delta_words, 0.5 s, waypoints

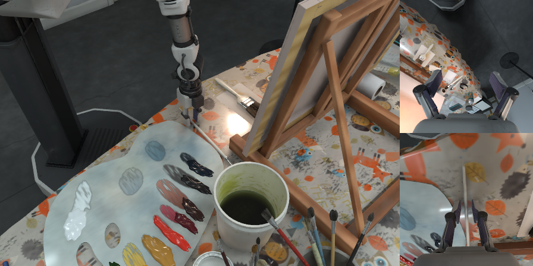R -31 842 773, 0 100 0, 82 0 57, 24. L 54 432 1230, 0 100 0, 11 0 99, 96. Camera 1607, 0 76 65, 100 1 0

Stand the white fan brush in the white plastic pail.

R right 0 tipaway 0 close 24 L right 0
